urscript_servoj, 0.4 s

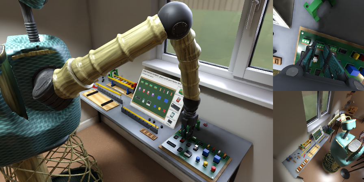R joints 129 27 5 107 -49 -27 12, 692 -371 790, 2 1 -100, 25 -97 -1, 21. Torso joints 623. Base. Camera 31 -950 1515, 44 77 -47, 87 -50 -1
servoj([2.2494, 0.4761, 0.0832, 1.8713, -0.8482, -0.4626, 0.2020])
rq_move(208)
set_torso([0.623])
set_base([0.000, 0.000, 0.0000])

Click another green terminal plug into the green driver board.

servoj([2.2433, 0.4703, 0.0759, 1.8724, -0.8525, -0.4462, 0.2072])
rq_move(255)
set_base([0.000, 0.000, 0.0002])
